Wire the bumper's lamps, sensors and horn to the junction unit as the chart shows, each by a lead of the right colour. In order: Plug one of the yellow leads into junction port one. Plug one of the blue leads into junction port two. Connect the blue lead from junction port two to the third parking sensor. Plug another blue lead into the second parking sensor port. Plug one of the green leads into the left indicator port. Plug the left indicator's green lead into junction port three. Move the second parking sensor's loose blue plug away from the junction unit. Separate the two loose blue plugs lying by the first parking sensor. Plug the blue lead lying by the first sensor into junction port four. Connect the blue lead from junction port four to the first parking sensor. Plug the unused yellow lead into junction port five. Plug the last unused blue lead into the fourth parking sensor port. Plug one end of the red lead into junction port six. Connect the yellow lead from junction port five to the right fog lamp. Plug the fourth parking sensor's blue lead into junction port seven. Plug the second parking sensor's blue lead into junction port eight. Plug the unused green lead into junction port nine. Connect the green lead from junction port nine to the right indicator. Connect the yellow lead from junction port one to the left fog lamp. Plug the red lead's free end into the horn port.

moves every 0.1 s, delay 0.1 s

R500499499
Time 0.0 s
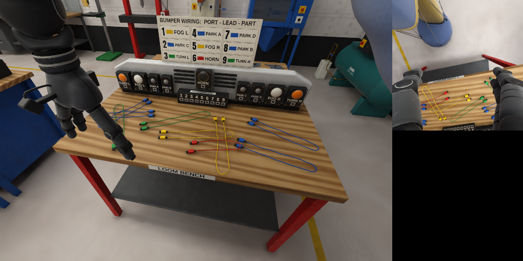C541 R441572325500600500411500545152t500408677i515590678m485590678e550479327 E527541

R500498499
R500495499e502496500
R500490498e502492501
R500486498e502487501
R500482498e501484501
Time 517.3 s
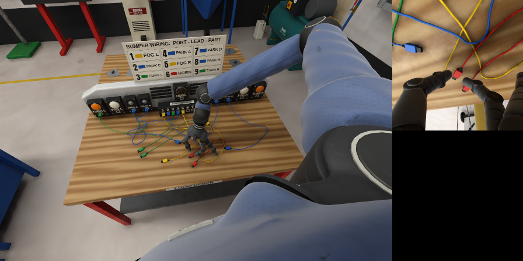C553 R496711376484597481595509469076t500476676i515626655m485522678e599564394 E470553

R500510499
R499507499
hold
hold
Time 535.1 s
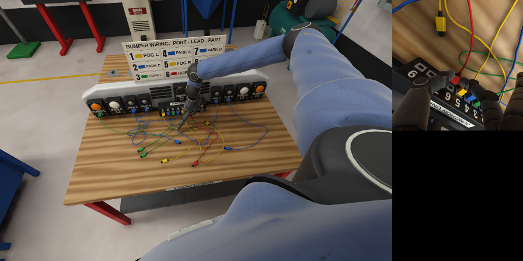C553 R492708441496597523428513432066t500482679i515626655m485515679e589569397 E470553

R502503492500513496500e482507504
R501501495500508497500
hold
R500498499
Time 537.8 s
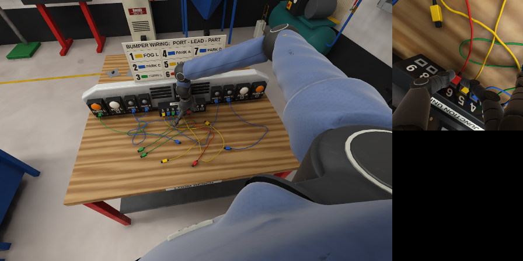C553 R488709447507596527423523440065t500483678i515626655m485516678e573571400 E470553

R497498504m500492498
Rm500491498
Rm500489498
Rm500488497
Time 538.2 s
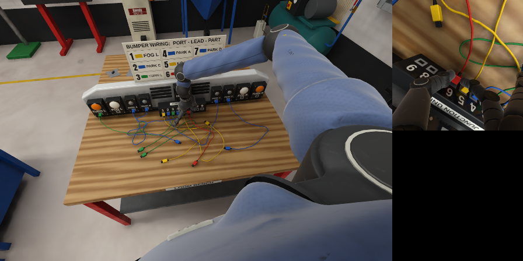C553 R488709447507596527424522439065t500483678i515626655m485516678e573571401 E470553

R497499505m500487496
R497499505
Rm500487495
Rm500487494
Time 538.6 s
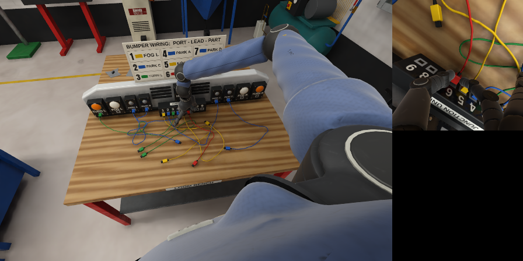C552 R488709447507596526424522439066t500482679i515626655m485515679e573572401 E470553

hold
hold
R497498504501502500500
Rm500489495
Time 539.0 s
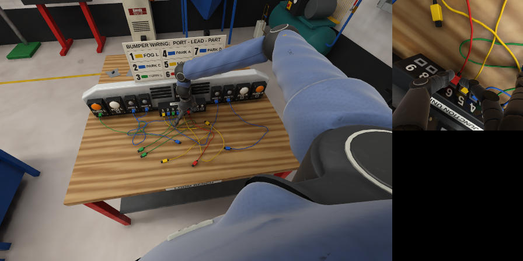C553 R488709447507596526424522439066t500482679i515626655m485514678e573572401 E470553

Rm500489496
Rm500490497
R495497504m500490498
R494497504m500491498
Rm500491498
Rm500492498
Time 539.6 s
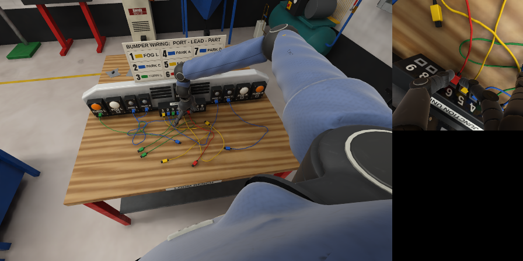C553 R487709447508596526424523439066t500481679i515626655m485514678e573572401 E470553

Rm500493498
Rm500494498
Rm500495498
Rm500496498
Rm500497498
R496498506m500497498
R497498507m500498498
R496497507m500497499
Rm500496500
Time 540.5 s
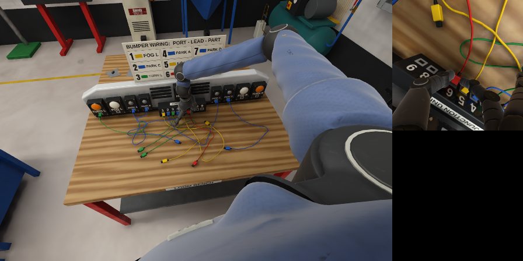C552 R488709447508596526424523439066t500483679i515626655m485516677e573572401 E470553

R495498506m500494501
Rm500491501
Rm500491501
Rm500490500
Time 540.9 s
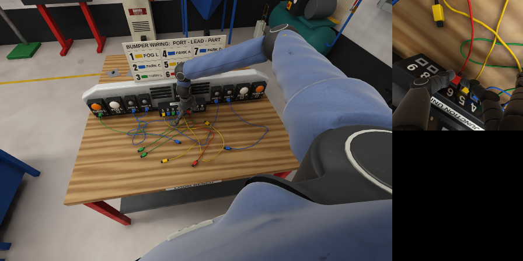C552 R488709448507596526424523439065t500483679i515626655m485516679e573572401 E470553

Rm500490498
R497499504m500491496
R498499501m500494496
R498499503m500498497
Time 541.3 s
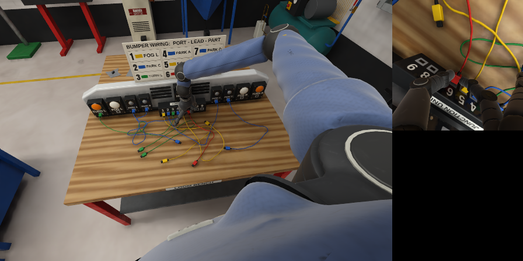C552 R488709448507596526424522439066t500482679i515626655m485514680e573572401 E470553

R498498506m500500497
Rm500499497
R496498505m500497497
Rm500494498
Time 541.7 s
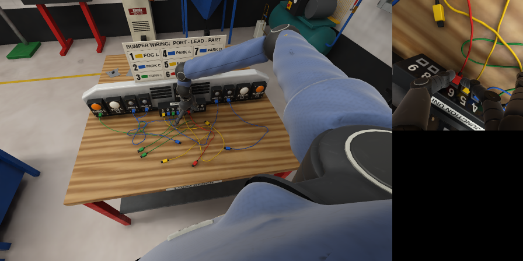C553 R489709448507596526424522439065t500484678i515626655m485517677e574572400 E470553

Rm500492499
Rm500491501
Rm500491501
Rm500491501
Rm500491500
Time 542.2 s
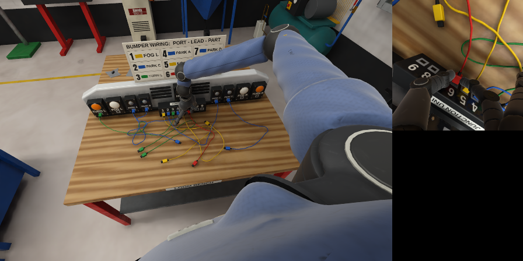C552 R488709448507596526424522439065t500483679i515626655m485515679e574572401 E470553

Rm500491498
R498500504m500492496
R500500499m500496496e496498501
R502500494m500499497e501499500
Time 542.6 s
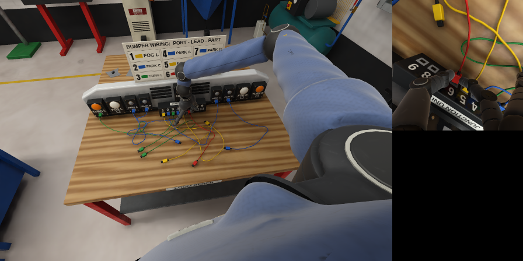C552 R488709448507596526424522439066t500482679i515626655m485514680e574572401 E470553

R506500490500500500500m500500497
R512500488499497502500
R517501492499495504500m500497497
R520503496499493506500m500496499
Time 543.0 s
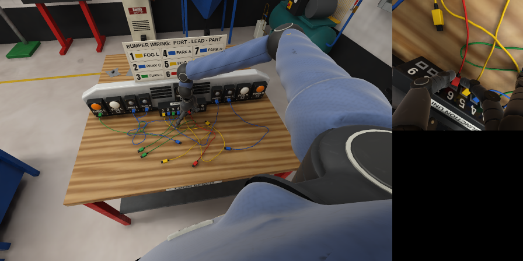C553 R491709444506596526424521438063t500485678i515626655m485516677e579570399 E470553

R520504498498492506500m500497501
R519504500498491506500m500500502
R516505500498492506500m500502502
R513506499498494505500
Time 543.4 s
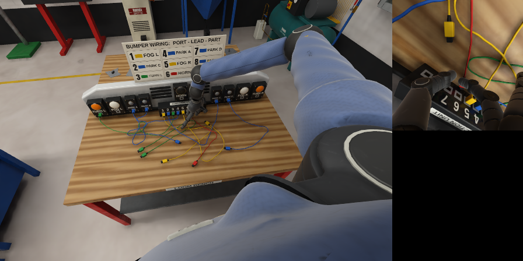C553 R499712444495597524430514430061t500486678i515626655m485513677e592570395 E470553

R507507498499497503500
R502507498
hold
R500500499
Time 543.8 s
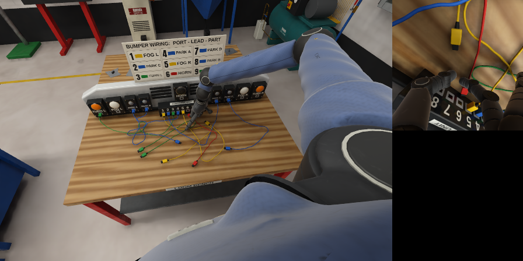C553 R502715444490597522434510426061t500486678i515626655m485514678e598572393 E470553

hold
hold
Rt500487500m500508500
Rt500489498
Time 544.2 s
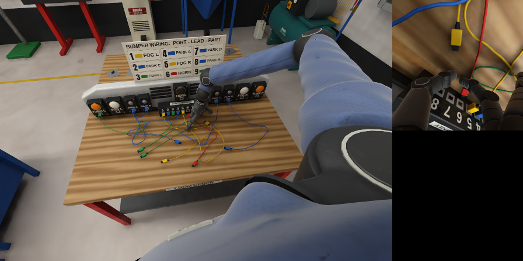C553 R502716444490597522434510426061t500487677i515626655m485514678e598572393 E470553

Rt500491496m500507500
Rt500493499
Rt500498501
Rt500500502
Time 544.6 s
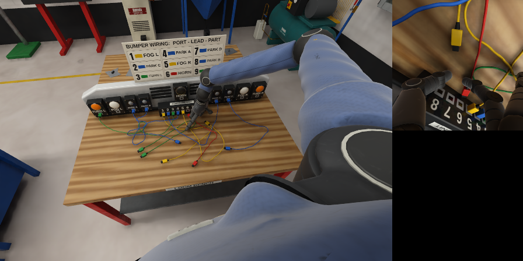C553 R502716444490597522434509426076t500475675i515626655m485522678e598572393 E470553

hold
Rt500502500
hold
Rt500501500
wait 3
R498487499e500494501
R496478499500498500500e502489501
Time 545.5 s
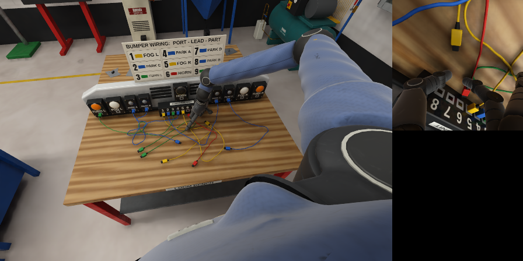C553 R502716444490597522434509426076t500476676i515626655m485522678e598572393 E470553

R486479499501494501500e496491503
R478488498502490501500
R475493499503490501500
R480496500502492501500
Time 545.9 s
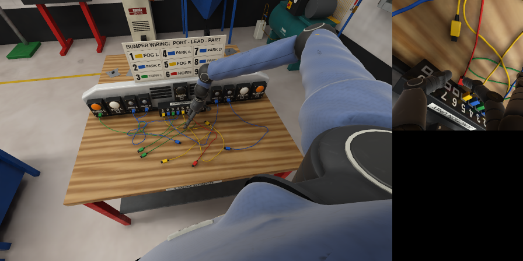C553 R497709444487597522440510421076t500476676i515626655m485522678e597568394 E470553

R489497499
hold
R500498498
hold
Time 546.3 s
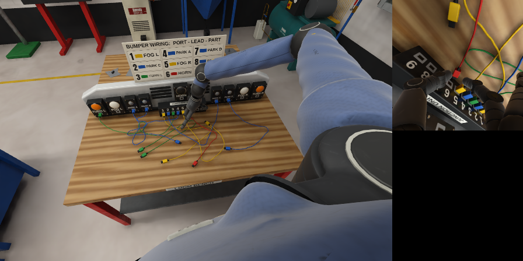C553 R492708444484596523446511417076t500476676i515626655m485522678e595568394 E470553

R499500498
R498505499500499500500
R497511500500498499500
R497513501
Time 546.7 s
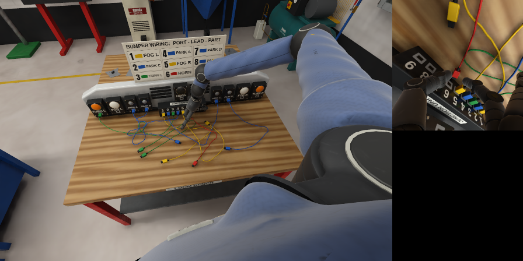C553 R491709444484596522446510416076t500476676i515626655m485522678e594569395 E470553

R498512502
R499509502
R500506502
R499503502
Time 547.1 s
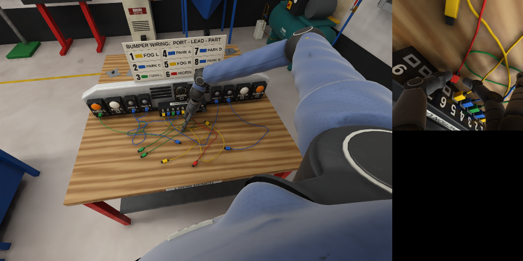C553 R491715445485596523447511416075t500477676i515626655m485522678e592572395 E470553

R499501501
Rt500498500
R499499501
Rt500507500m500491500
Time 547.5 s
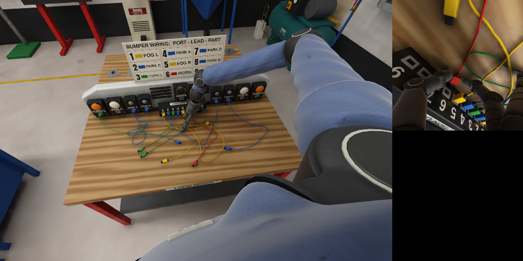C553 R491716445485596524446512416075t500477676i515626655m485522678e591573395 E470553

Rt500511500m500492501
Rt500509502
Rt500510501m500491500
Rt500510499m500489498
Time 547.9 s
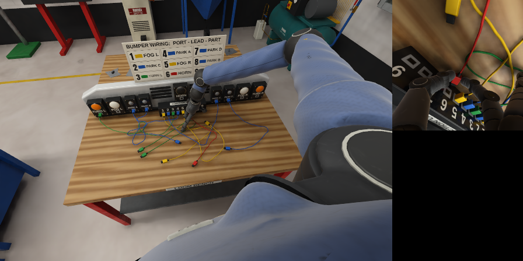C553 R491716446485596523447511416065t500484678i515626655m485518680e591573395 E470553

Rm500487496
Rt500507495m500486494
Rt500502496m500488495
Rt500497496m500489495
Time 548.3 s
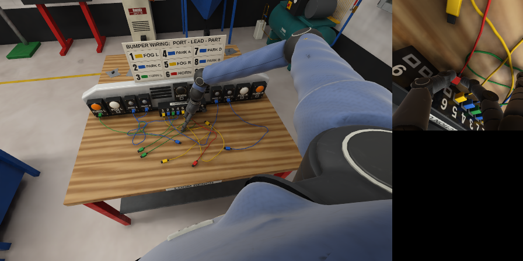C553 R491716446485596523447511416064t500485678i515626655m485517680e591572395 E470553

Rt500497496
Rt500500496m500491495
Rt500503497m500493496
hold
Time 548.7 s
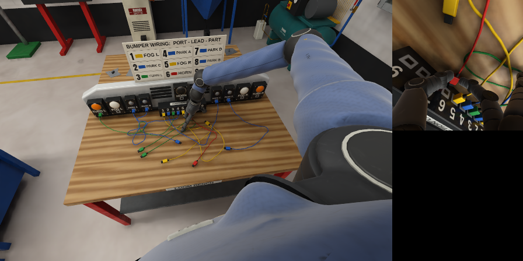C553 R491716445485596523447511416067t500480675i515626655m485513678e591573395 E470553

R500496500
R501490495
R502483491
R501475491t500505503m500501501e509488499
R500473494t500507503m500502502e506487500
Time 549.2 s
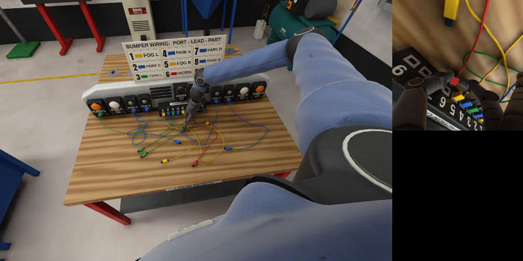C553 R491713443484596523447511416067t500480674i515626655m485513677e594571394 E470553

R500480498500500500500t500508503m500503503e503492500
Rt500509501m500500501e500499500
Rm500495499
R499499499t500504497m500490495
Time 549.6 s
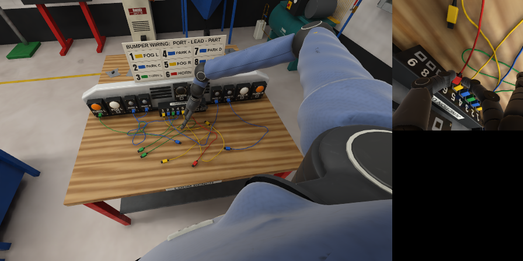C553 R491706443484596523447511416064t500486679i515626655m485520681e596567395 E470553

hold
R500498497500501500500
R502496491500507500500
R505495484500513500500
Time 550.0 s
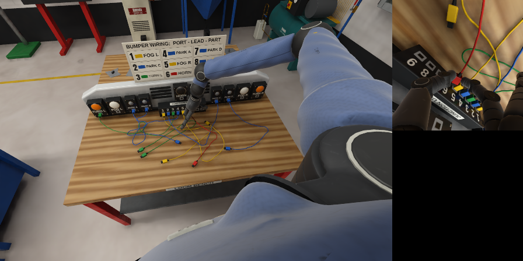C553 R491706442484596523447511416064t500485678i515626655m485518679e596567394 E470553

R507494476499520501500
R509494473499525501500e503504498
R507499483499524500500e497504501
R503505497500518500500e490506503
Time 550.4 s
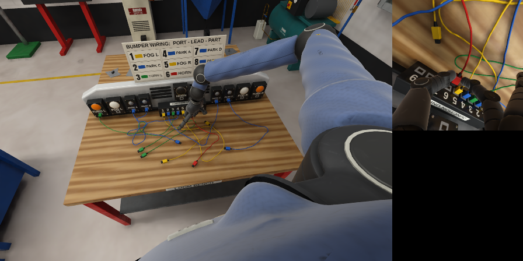C553 R494704434490596525426509434064t500485678i515626655m485518679e598568393 E470553

R499511511500510500500
R498512518
R498507512
R499501503
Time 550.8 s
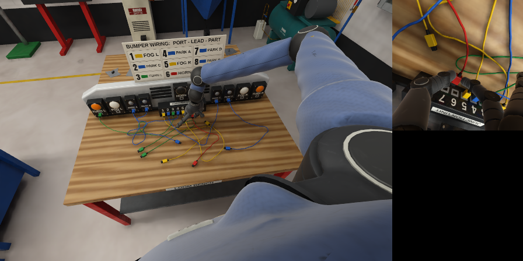C553 R495708438494596526415509448064t500485678i515626655m485518679e594571395 E470553

hold
hold
hold
R494499502500500498500
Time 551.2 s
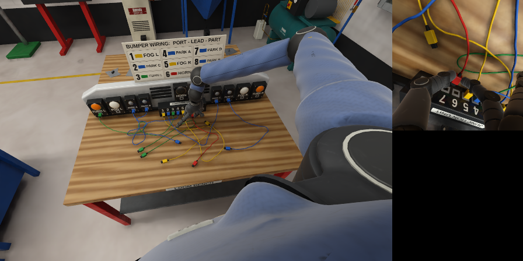C553 R495709438494596526415509447064t500485678i515626655m485518679e593571395 E470553

R487499505501499497500
R483498506501499496500
R486498506501499496500
R489498507
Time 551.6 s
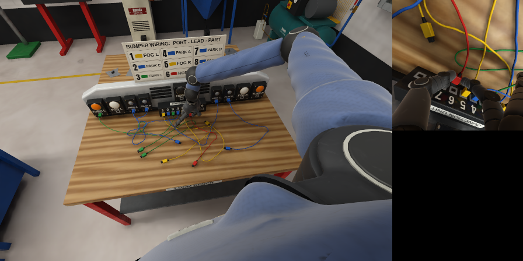C553 R491709441497596527416512447064t500485678i515626655m485518679e587572397 E470553

R495498507
hold
hold
hold
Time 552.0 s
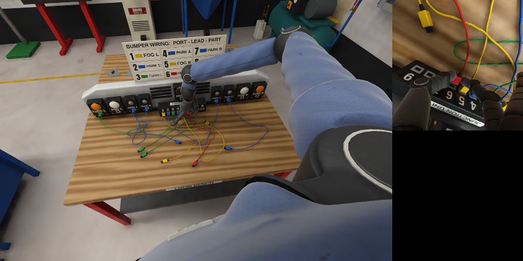C553 R488709444499596527417514446064t500485678i515626655m485518679e583572398 E470553

R499498499500500499500
R499498500
R498499505501500500500
R498499510
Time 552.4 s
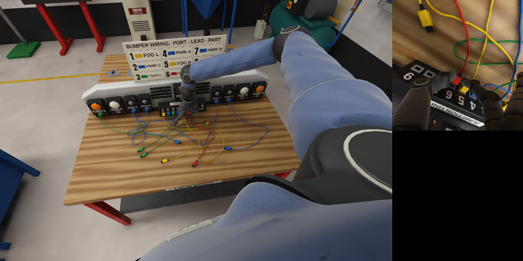C553 R488709444499596527417515446064t500485678i515626655m485518679e582572398 E470553

R499499507501499500500
Rt500498498m500494499
R498498504t500496497m500491498
Rt500496497m500489498
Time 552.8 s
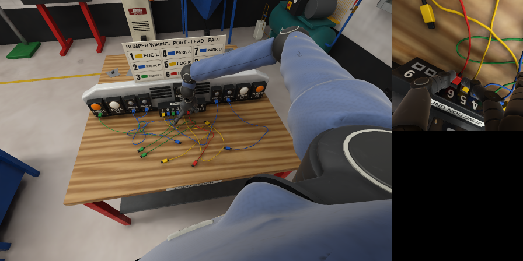C553 R488709446499596528418515445065t500485677i515626655m485518679e581572399 E470553

Rm500488498
Rt500503499
Rt500509501m500494499
Rt500508503m500497499
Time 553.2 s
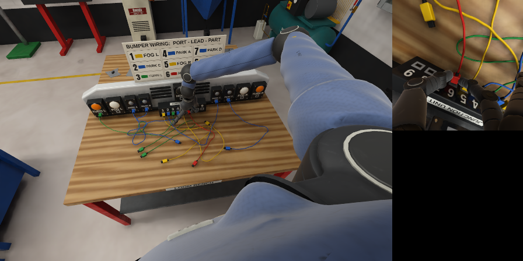C553 R488709447499596528418515445068t500478675i515626655m485512678e581572399 E470553

Rm500499498
Rt500510501m500500498
Rt500513497m500501497
R496499501500501500500t500515494
